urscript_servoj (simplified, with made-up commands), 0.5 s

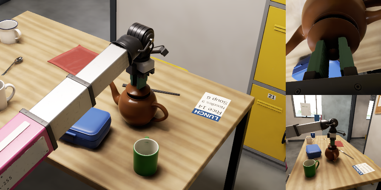R joints -86 102 153 157 0 -102 8, -2 830 160, 0 0 -100, 98 -21 0, 19. Camera 706 -291 1115, -42 68 -61, 84 55 4
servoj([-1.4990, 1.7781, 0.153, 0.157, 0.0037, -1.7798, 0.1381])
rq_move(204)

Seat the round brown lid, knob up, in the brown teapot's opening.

servoj([-1.4979, 1.7606, 0.151, 0.154, 0.0071, -1.7562, 0.1373])
rq_move(225)
